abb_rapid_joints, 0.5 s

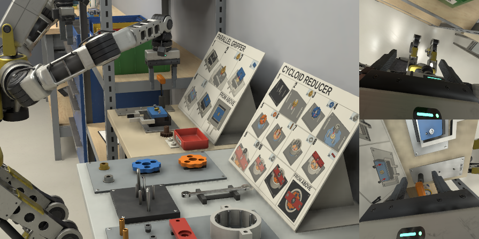R joints 125 37 -112 77 -64 95 -45, 504 -229 100, 2 1 -100, -99 15 -1, 64. L joints 127 33 -68 107 138 -115 92, 255 114 224, 0 0 -100, 0 -100 0, 110. Torso joints 239. Base. Camera -194 -2085 584, 36 89 -29, 92 -38 -1
T_ROB_R: MoveAbsJ [124.6,36.7,-112.0,76.6,-63.5,95.2,-45.4], vmax, fine, tool0;
T_ROB_R: g_MoveTo 63.7;
T_ROB_L: MoveAbsJ [127.5,32.9,-67.9,107.4,137.6,-115.2,92.3], vmax, fine, tool0;
T_ROB_L: g_MoveTo 110.0;
Set_torso [238.7];
Set_base [0.0,0.0,0.0];

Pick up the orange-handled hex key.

T_ROB_R: MoveAbsJ [124.0,31.8,-112.7,75.2,-61.7,92.8,-42.4], vmax, fine, tool0;
T_ROB_R: g_MoveTo 40.4;
T_ROB_L: MoveAbsJ [127.6,32.9,-67.8,107.2,137.7,-115.3,92.3], vmax, fine, tool0;
Set_torso [237.7];
Set_base [-0.2,0.1,0.0];
